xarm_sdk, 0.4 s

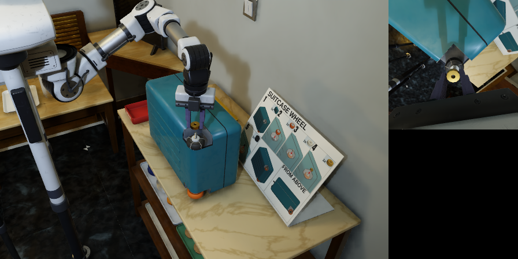R 560 -327 325, -1 0 -100, 82 -57 -1, 28. Base. Camera 153 -1120 1006, 36 70 -62, 89 -45 0
arm.set_servo_cartesian([559.7, -327.2, 324.9, -179.5, 0.1, 55.5])
arm.set_gripper_position(218)
base.move(0.0, 0.0, 0.0)

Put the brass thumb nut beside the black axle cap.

arm.set_servo_cartesian([577.2, -280.4, 325.3, -179.5, 0.1, 51.6])
arm.set_gripper_position(143)
